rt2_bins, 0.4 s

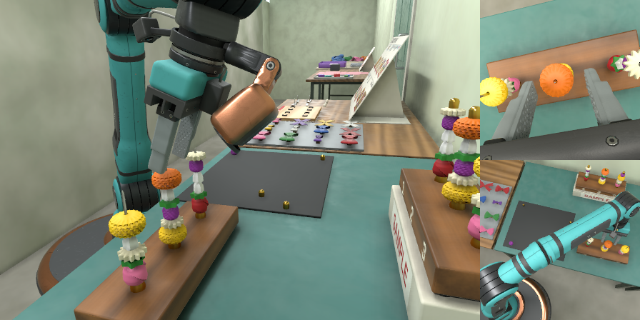R 428 -588 171, -37 6 -93, 16 99 0, 50. Camera 582 -982 301, -15 93 -32, 99 15 -4

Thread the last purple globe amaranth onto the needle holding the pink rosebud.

0 119 198 124 126 128 128 178
